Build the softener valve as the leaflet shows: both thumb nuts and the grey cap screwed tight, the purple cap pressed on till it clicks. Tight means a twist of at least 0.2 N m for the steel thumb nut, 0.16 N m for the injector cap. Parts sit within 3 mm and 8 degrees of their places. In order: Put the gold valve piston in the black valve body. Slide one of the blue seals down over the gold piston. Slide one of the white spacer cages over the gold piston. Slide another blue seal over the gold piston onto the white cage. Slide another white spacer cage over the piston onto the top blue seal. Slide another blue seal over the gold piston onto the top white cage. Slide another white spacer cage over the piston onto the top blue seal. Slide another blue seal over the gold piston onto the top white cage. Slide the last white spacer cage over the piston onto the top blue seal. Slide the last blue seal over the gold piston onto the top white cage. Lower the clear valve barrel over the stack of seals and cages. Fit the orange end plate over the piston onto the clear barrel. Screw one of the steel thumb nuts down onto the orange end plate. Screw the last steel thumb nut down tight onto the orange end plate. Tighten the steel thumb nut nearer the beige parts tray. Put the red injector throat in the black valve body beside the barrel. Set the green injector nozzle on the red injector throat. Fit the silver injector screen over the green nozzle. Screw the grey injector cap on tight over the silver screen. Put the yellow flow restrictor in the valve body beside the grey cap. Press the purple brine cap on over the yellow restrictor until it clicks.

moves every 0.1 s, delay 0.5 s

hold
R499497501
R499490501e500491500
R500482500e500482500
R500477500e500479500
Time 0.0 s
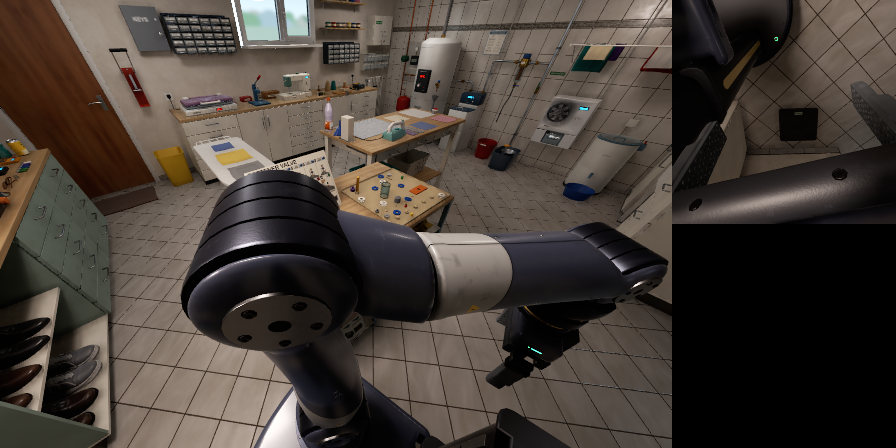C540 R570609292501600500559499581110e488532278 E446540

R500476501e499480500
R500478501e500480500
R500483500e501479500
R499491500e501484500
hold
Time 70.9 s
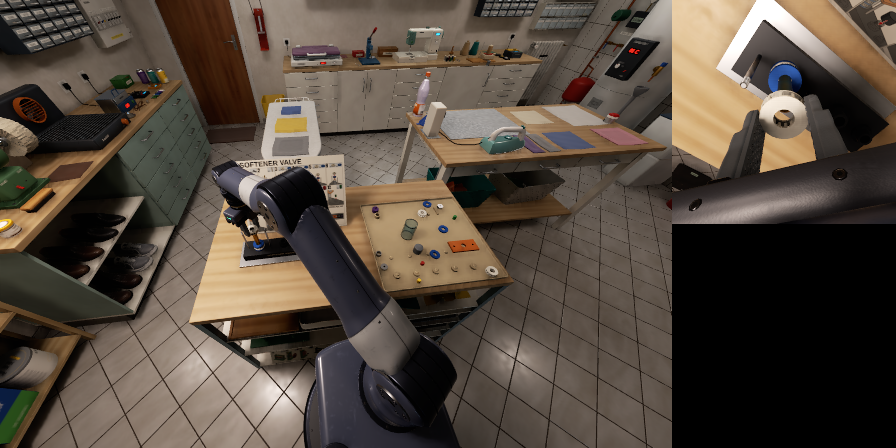C549 R423656378499600500546501589036e479568321 E492549

R501503499
R501503499
R501503499
R501503499
R501503499
R501503499
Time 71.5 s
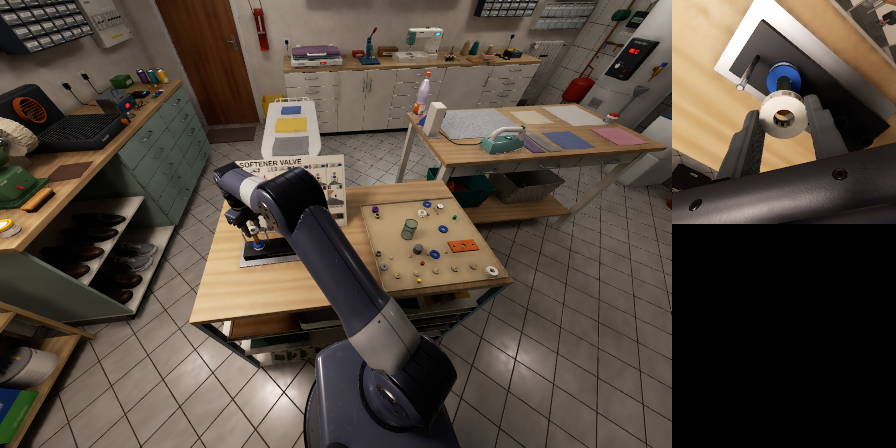C549 R424658378499600500546501589036e479569321 E492549

hold
hold
hold
R501508500
R501517500
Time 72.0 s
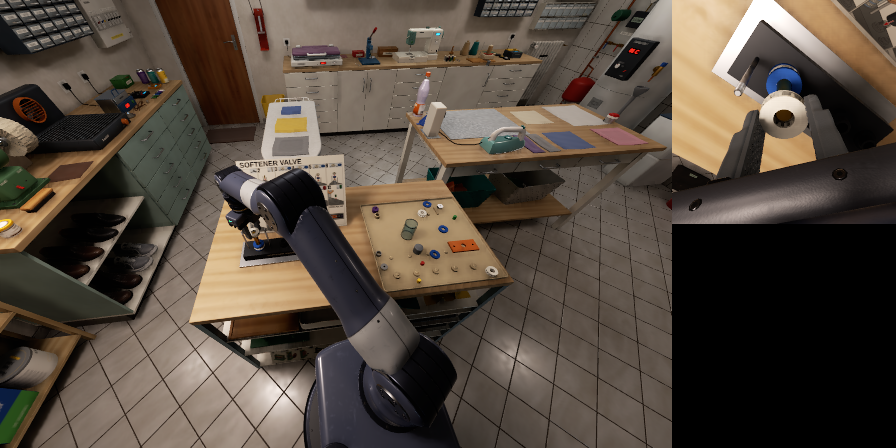C549 R424660378499600500546501589036e479570322 E492549

R501523499
R501523499
R501520499
R501516499
R501508499
hold
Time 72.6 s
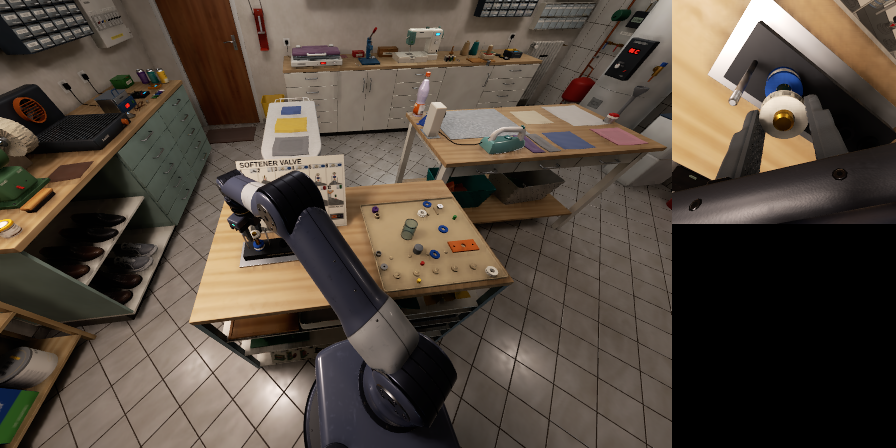C549 R424666378499600500546501589036e477573323 E492549

hold
R501500499500500500514
hold
hold
hold
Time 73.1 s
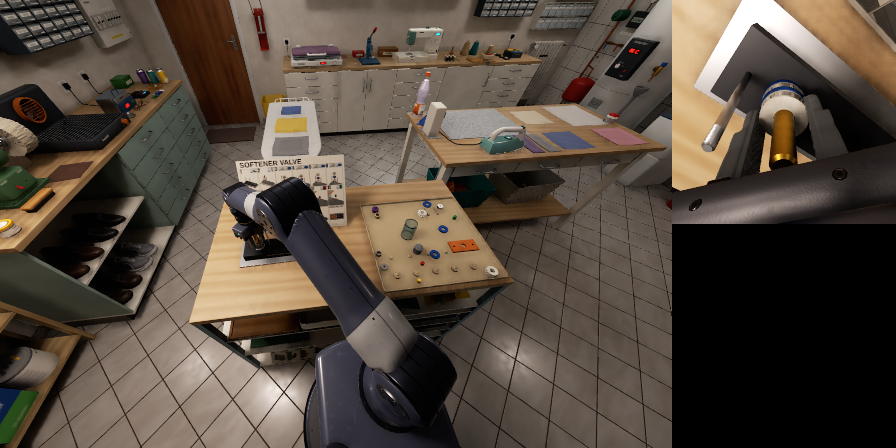C549 R424675378499600500546501589036e476576324 E492549

R501493500
R501483500
R501471499
R501460499
R505456499
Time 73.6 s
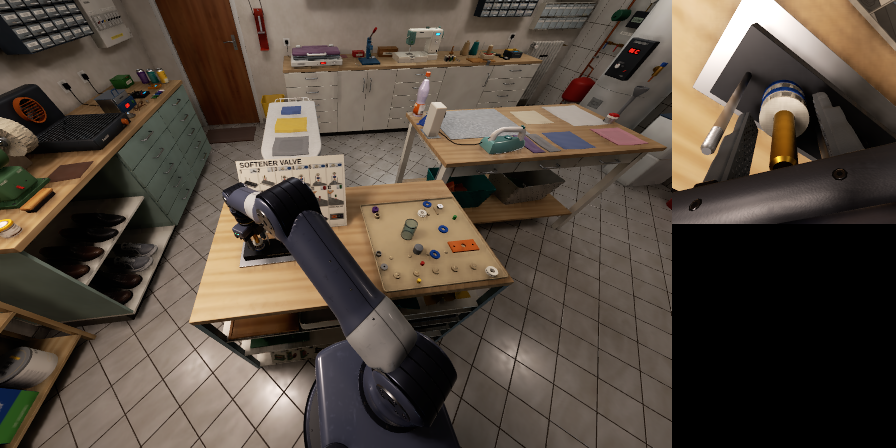C549 R424675378500600500546501589050e476576324 E492549

R512461499
R526470499500499500500
R543479499
R556489498500498500500
R561498497500497500500
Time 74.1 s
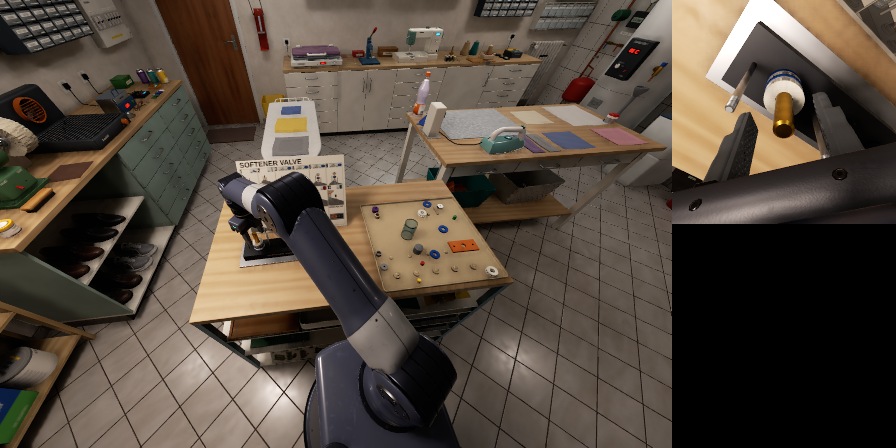C549 R424661378499600500546500589050e479569321 E492549

R563503498500497500500
R564506498500497500500
R562507498500496499500
R563507498500496499500
R562507498500496500500
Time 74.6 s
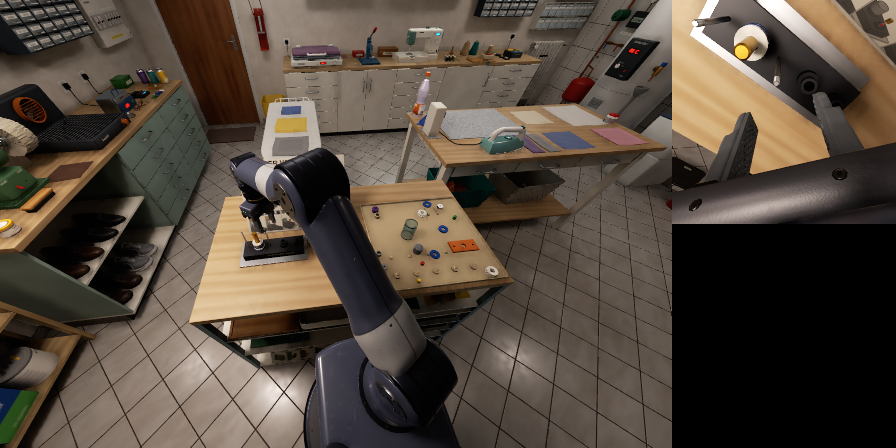C549 R444649378499600500544500590050e494554317 E492549

R564508498500496500500
R562508498500496499500
R562508498500496499500
R562507498500495499500
R562507499500495500500
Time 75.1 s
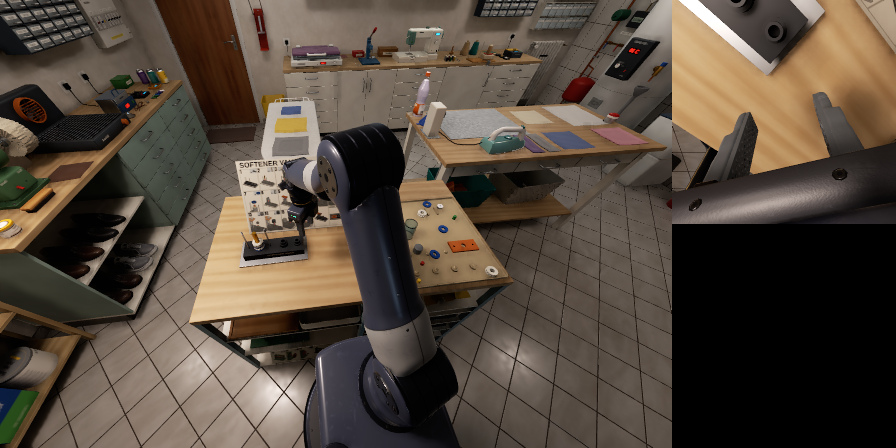C549 R479653377499600500537500593050e511545314 E492549

R563508499500496500500
R562508498500496499500
R562508498500496499500
R563508499500496499500
R562508499500496499500
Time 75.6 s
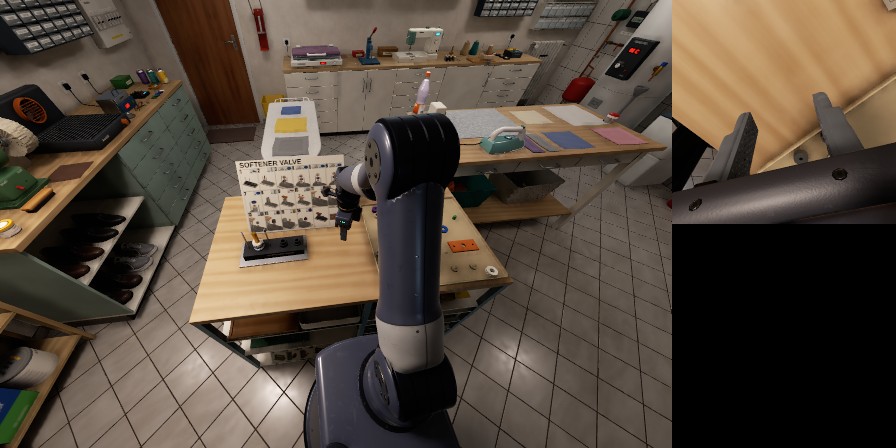C549 R513658376499600500529500596050e525543314 E492549

R563508499500496499500
R561509499500496500500
R562509499500496500500
R560511499500497499500
R556514499500498499500
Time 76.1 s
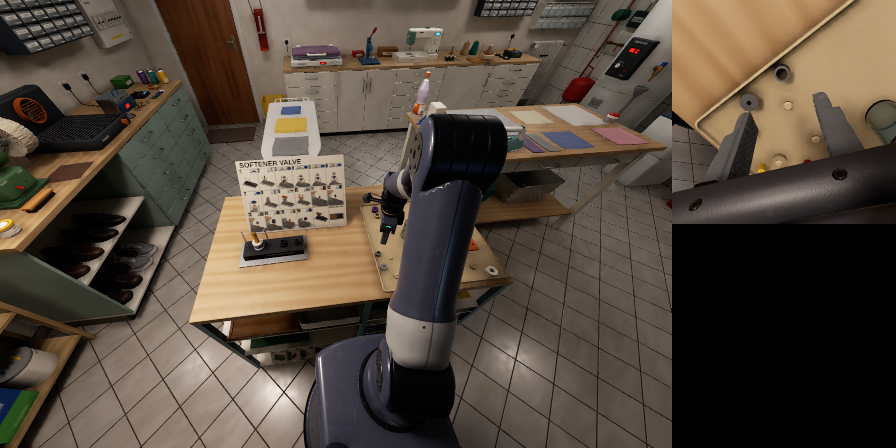C549 R548663376499600500522500598050e541545317 E492549

R548518499500498499500
R535521499
R520519500
R509516500
R502511499
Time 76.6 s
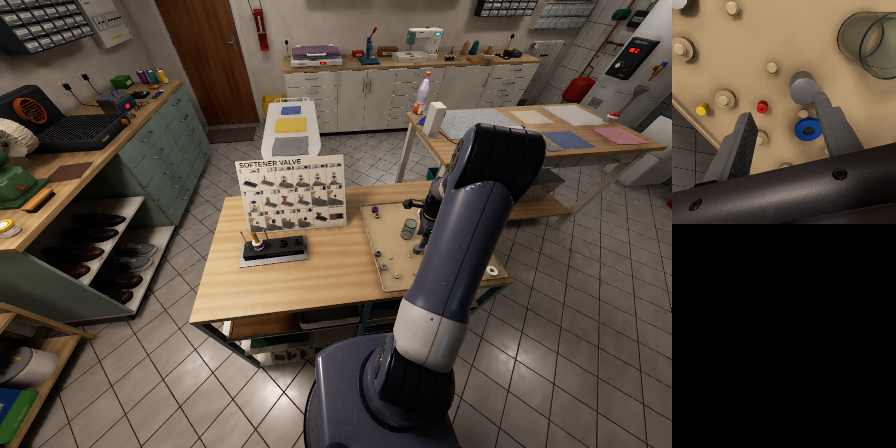C549 R581668375499600500515500599050e558552321 E492549

R500505499
hold
hold
hold
R500499500
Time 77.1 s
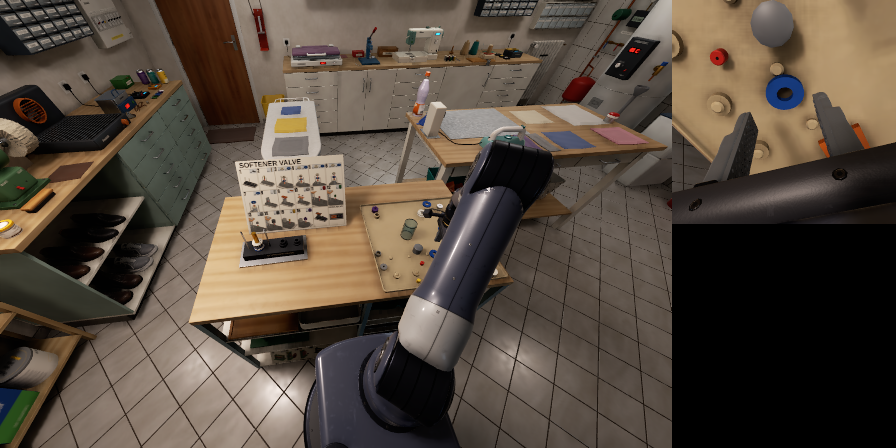C549 R595679375500600499513501599050e565559325 E492549

R500500500500499501500
R500505499501496507500
R501511499502494512500
R501516500502494511500
R500518500501496508500
R499515499
R500510499
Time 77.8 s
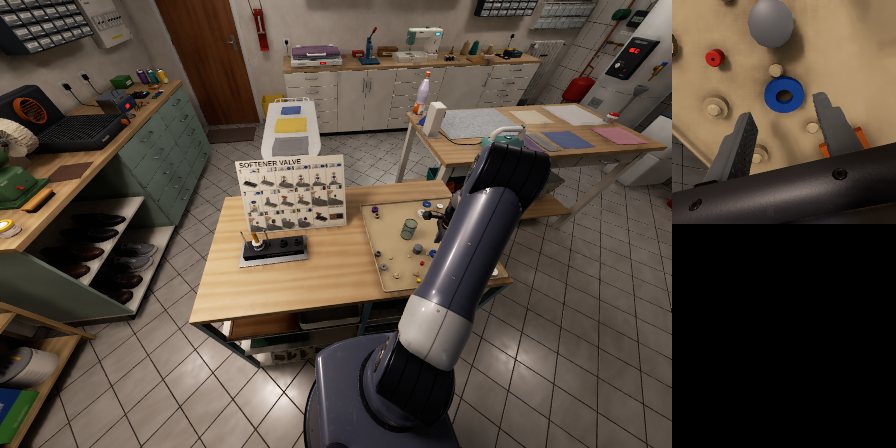C549 R595680375498600500512500599050e567560325 E492549

R500505499
R500501500
hold
hold
hold
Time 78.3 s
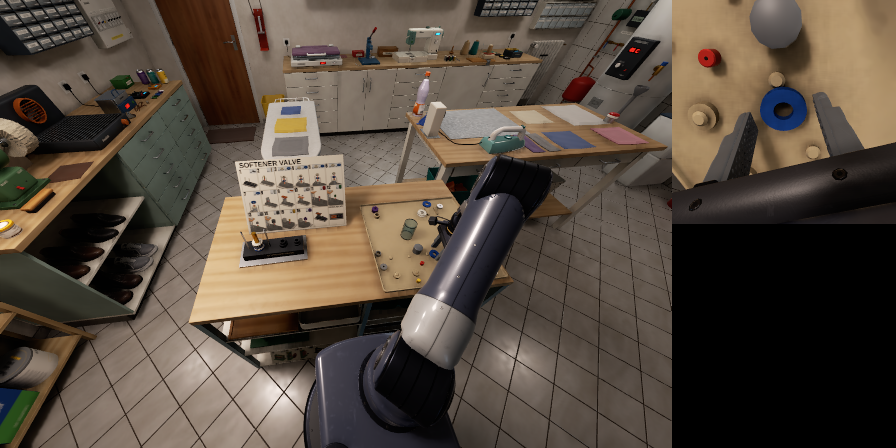C549 R595688375484599501505500600050e573568328 E492549

hold
R499500499
R498500499
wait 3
R500499499500500501480
hold
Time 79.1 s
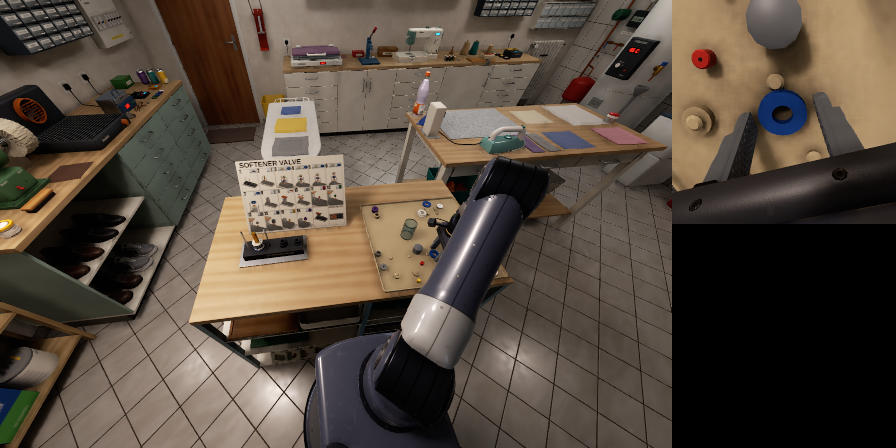C549 R595689375484599501505500600050e573568328 E492549

hold
hold
hold
hold
R499494499
R499485499500500499490
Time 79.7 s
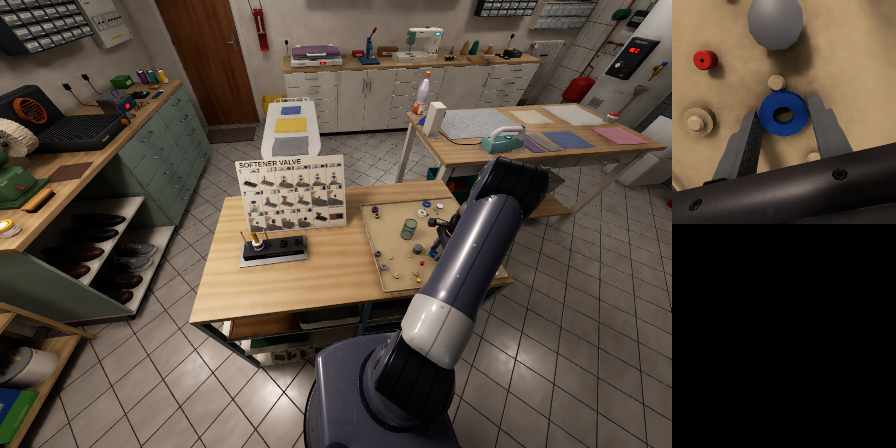C549 R595689375483599501505500600038e573568328 E492549

R496474500
R488466500
R474463500
R458468500500502500500
R446475500500503499500
R441482500500503499500
R438487500500504499500
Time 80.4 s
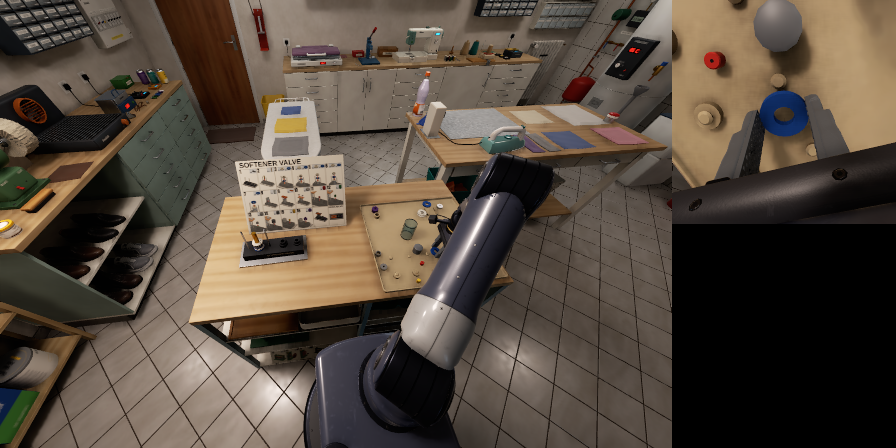C549 R593681375484599501505500600038e569561324 E492549

R438489500499504499500
R439490500499504499500
R440491501500505499500
R438491501500505499500
R438491500500505499500
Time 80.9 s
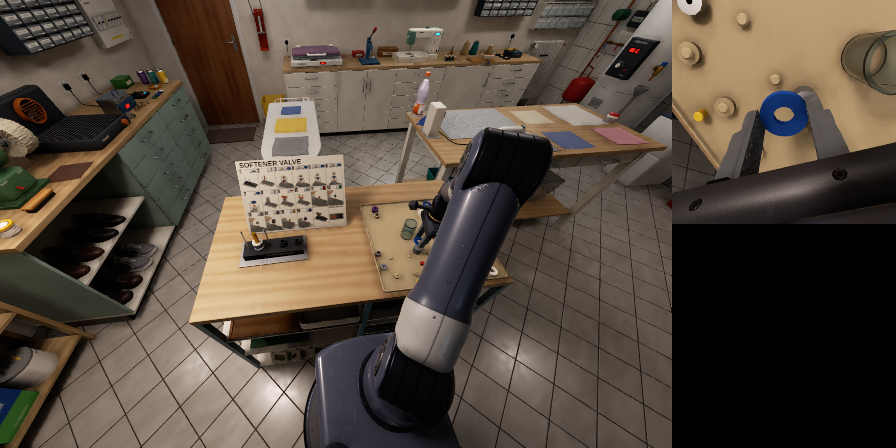C549 R567667376486599502509499600038e551548319 E492549

R439491500500505498500
R440490501500506498500
R439490501499506499500
R439491501499505499500
R438491501499505499500
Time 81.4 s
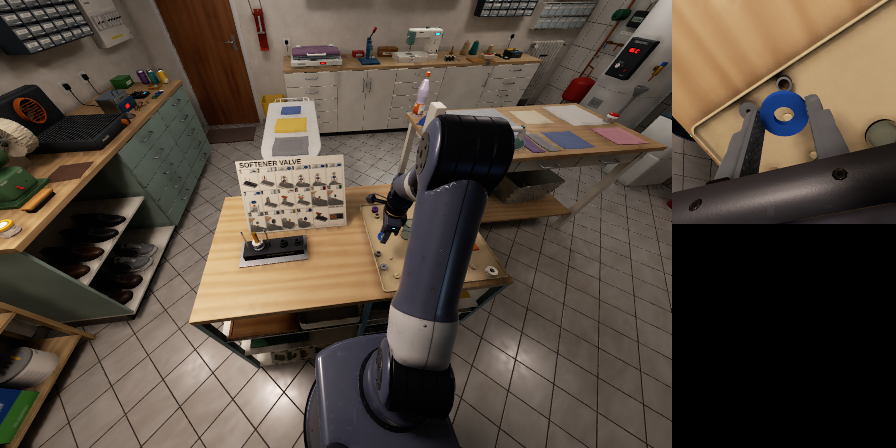C549 R533662376489599502518500598038e533543315 E492549

R439491501500506499500
R439491501500506499500
R440491500499505499500
R440491500499505499500
R439490501499505499500
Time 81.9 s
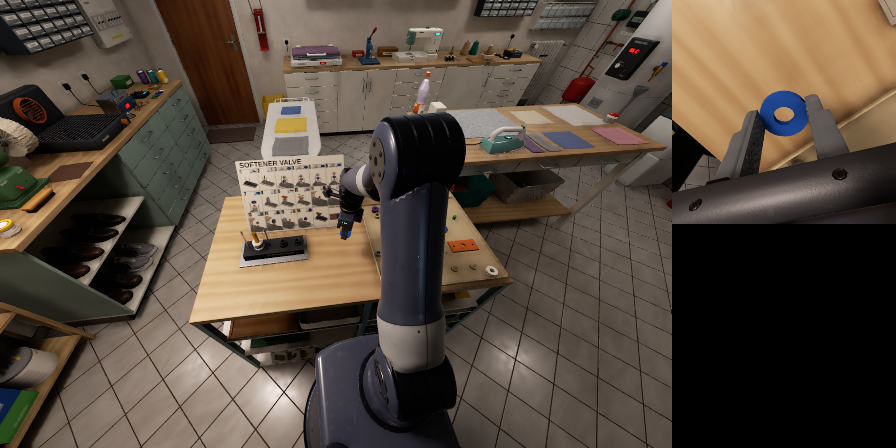C549 R499657377493600502528500596038e517543314 E492549

R439491501500504499500
R439492501500504499500
R442494500500504499500
R445497500499503500500
R452503500499502500500
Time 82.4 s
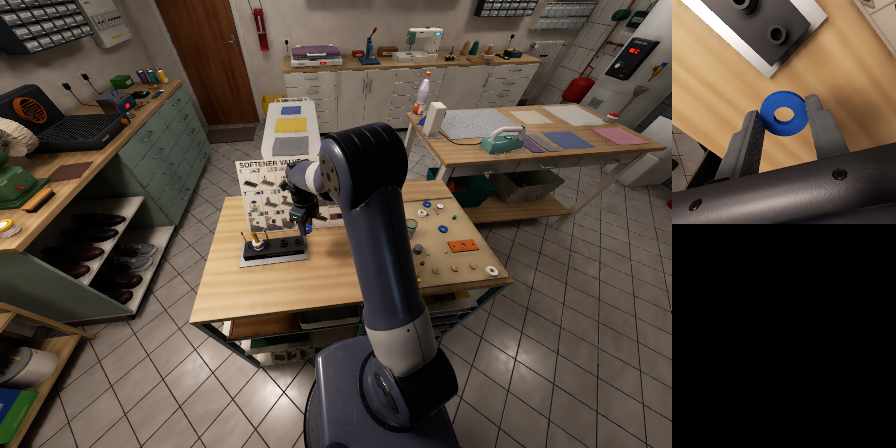C549 R465652377496600501538500592038e501549315 E492549

R463511500500502500500
R476515500
R490514500
R499509500
R501504499
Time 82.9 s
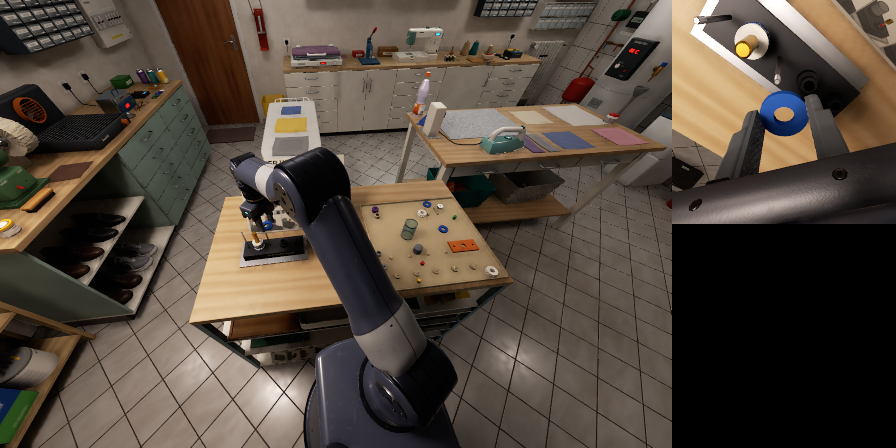C549 R432649378499600500545501589038e484562319 E492549

hold
hold
hold
hold
hold
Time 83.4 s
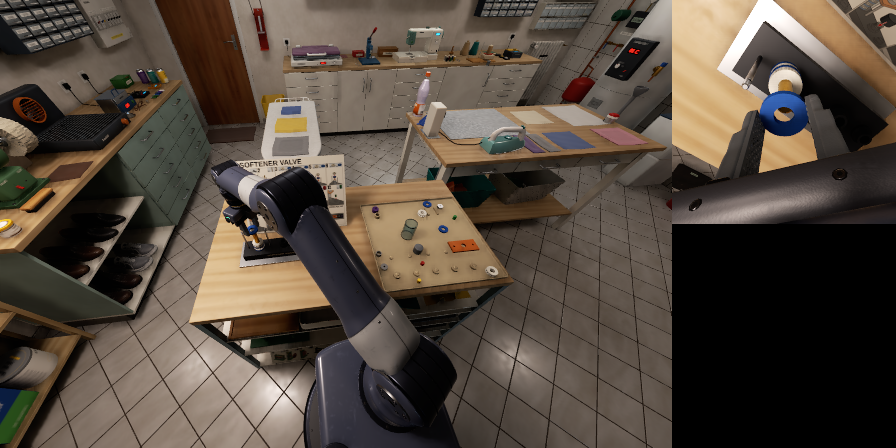C549 R423656378499600500546501589038e479569321 E492549

R502498499
R503498499
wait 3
R501501500
R501503500
R501504500
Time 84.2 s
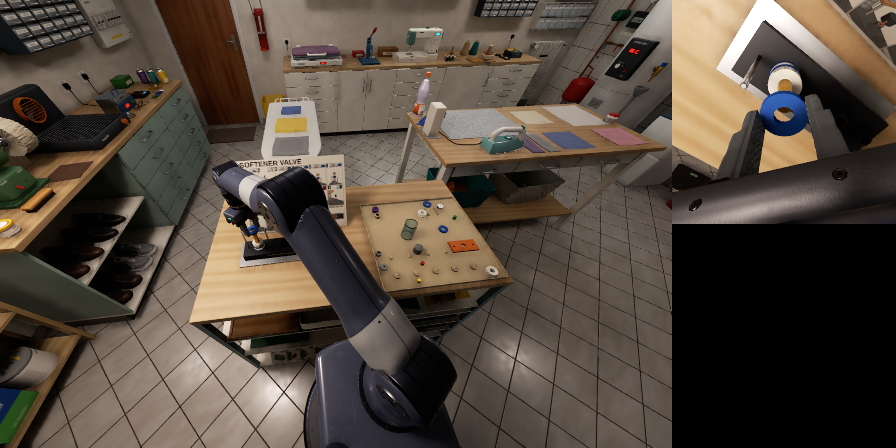C549 R423656378499600500546501589038e479568321 E492549

R501504499
R501503499
R501503499
R501503499
R501503499
R501503499
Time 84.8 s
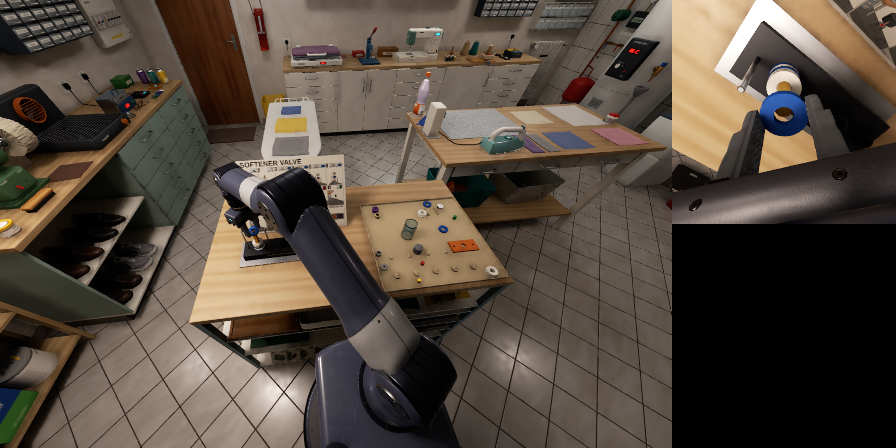C549 R423658378499600500546501589038e479569321 E492549

R501503499
R501502499
R501501499
hold
hold
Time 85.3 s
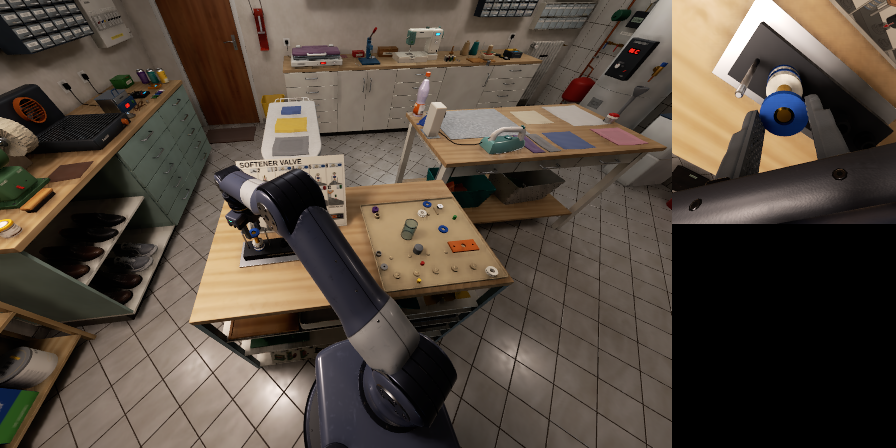C549 R423660378499600500546501589038e479570322 E492549

hold
R501505499
R501513499
R501518499
R501518500
R501515500
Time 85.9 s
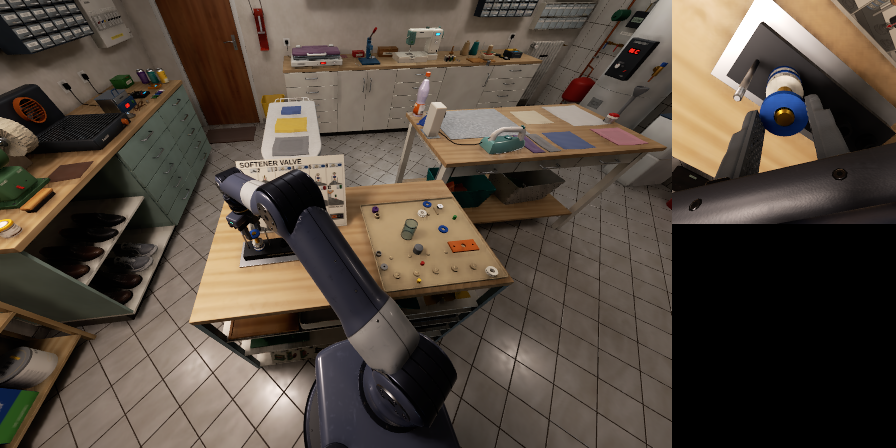C549 R423661378499600500546501589038e478570322 E492549

R501512499
R501505499
R501501499
hold
hold
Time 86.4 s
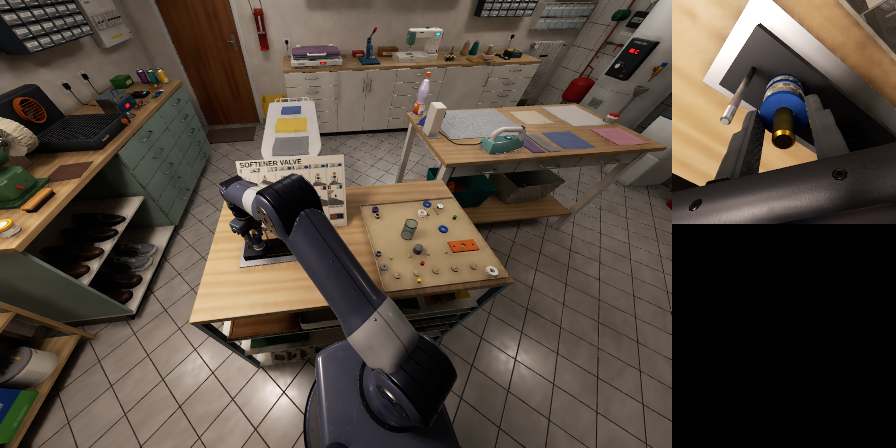C549 R423671378499600500546501589038e477574324 E492549

R501499499
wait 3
R501499500500500500514
R501499500500500500512
hold
R501499499
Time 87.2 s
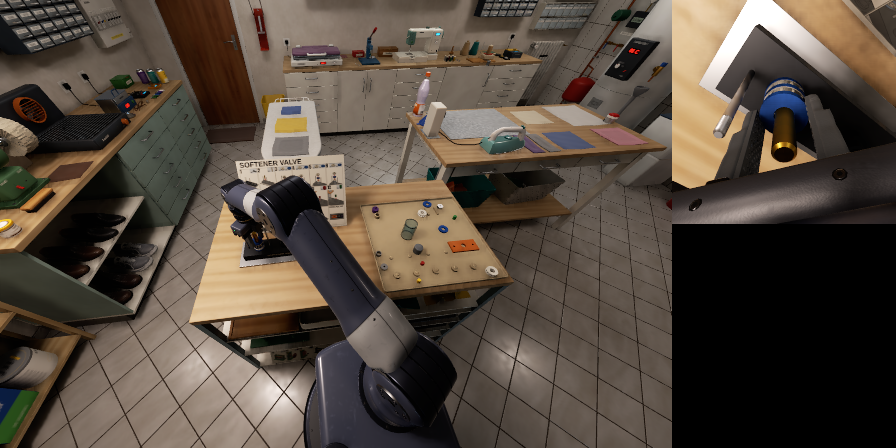C549 R423672378499600500546501589038e476575324 E492549

R501495499
R501486499
R501475499
R502463499
R507459501
R517462505
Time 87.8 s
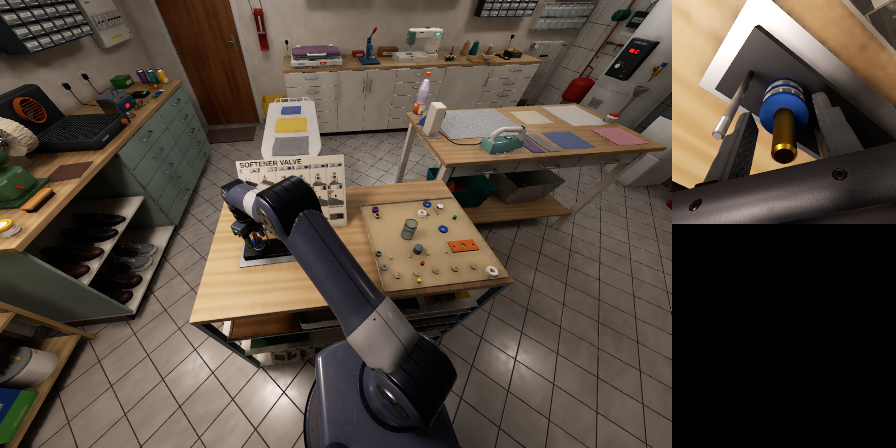C549 R423672378499600500546501589050e477575324 E492549

R532472509500498500500
R547484513500497499500
R558493516499496499500
R561501517499494499500
R562505517500494499500
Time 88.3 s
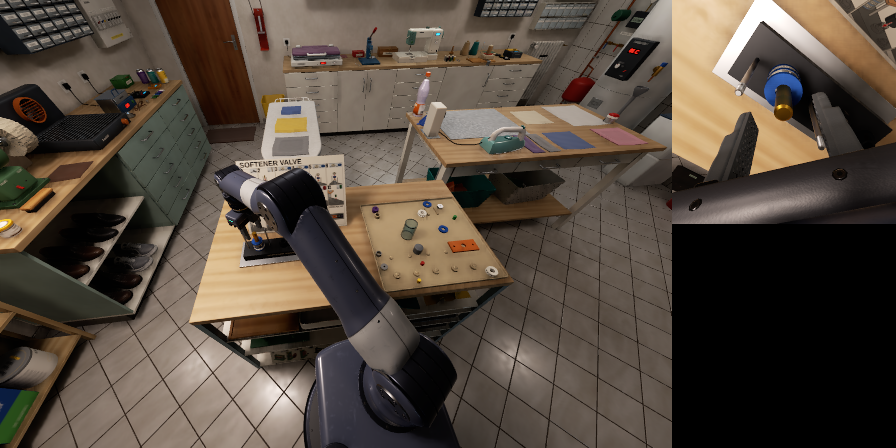C549 R425655379499600500546500589050e482566321 E492549

R562507517500493499500
R562507518499493498500
R563507518499493498500
R563507518500492498500
R562507517500492498500
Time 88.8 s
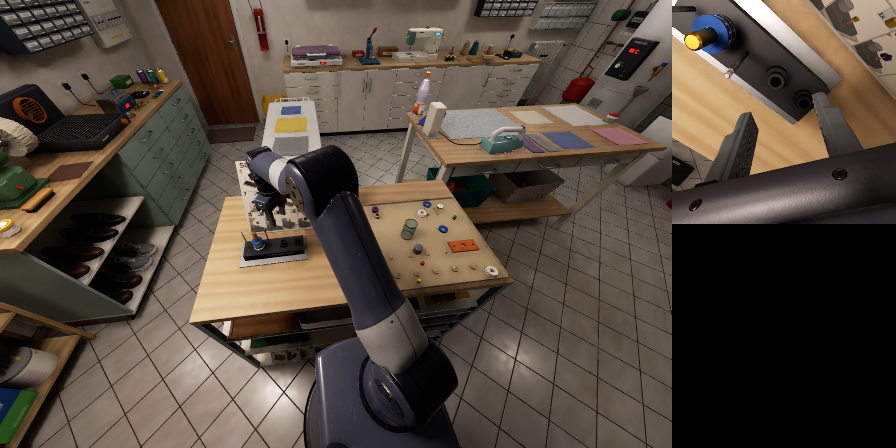C549 R453650387500600499539501592050e497557323 E492549

R561508517500492498500
R562508518500491499500
R563508518500491498500
R561508518500491498500
R561508518500491498500
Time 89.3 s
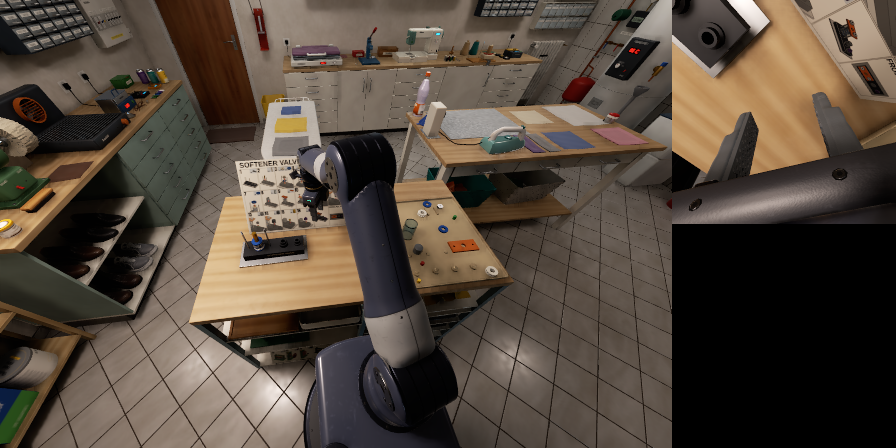C549 R487655398503600499525500597050e511556328 E492549

R562507518500492498500
R562507518501492498500
R562508518501492498500
R562508518500492498500
R560507517500492499500
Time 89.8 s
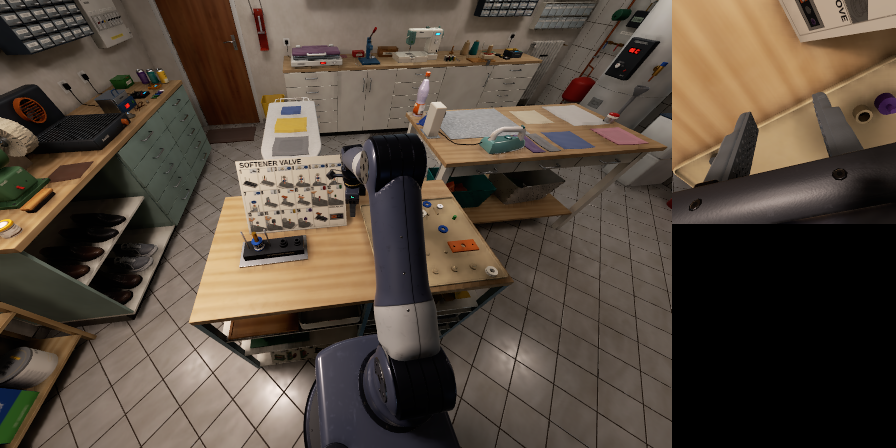C549 R521660408506600499508501600050e526561336 E492549

R561508518501493499500
R560509518501494498500
R558510518501494498500
R557513517501495499500
R550517514501496499500
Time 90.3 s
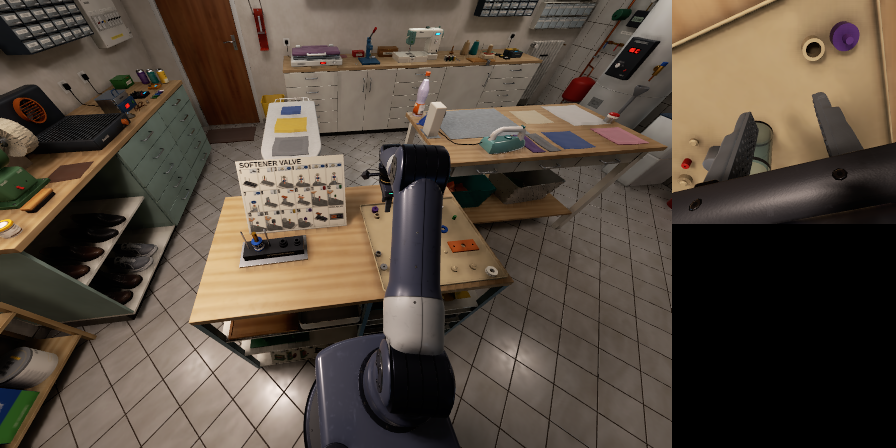C549 R555664418509600500492501600050e542572343 E492549

R537520511501497499500
R524520508501498499500
R511517503
R504512500
R501506500500500500500
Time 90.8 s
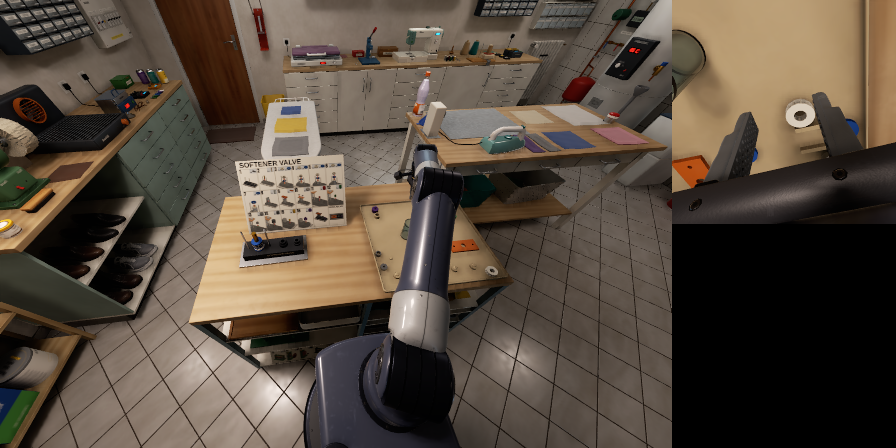C549 R588671428511599502481500598050e558594349 E492549

hold
hold
hold
hold
hold
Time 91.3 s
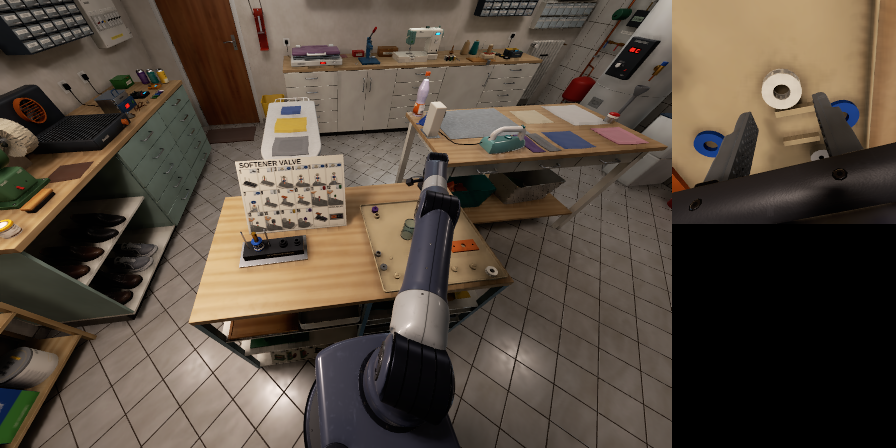C549 R597680431512599503479500598050e562608351 E492549

R498499498
hold
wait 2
R499504499500491501500
R499510499499482502500
R500515498499482503500
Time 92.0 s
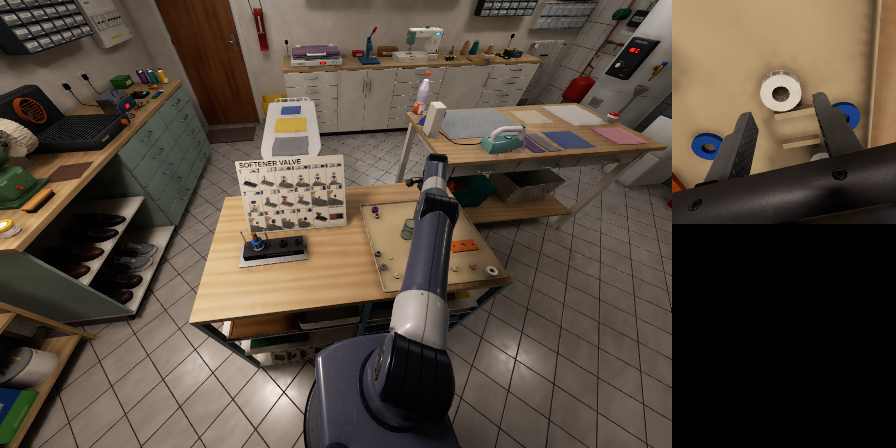C549 R597680431511599502479500598050e562607351 E492549

R500517498500487502500
R500515499500493501500
R499510500
R499506499
hold
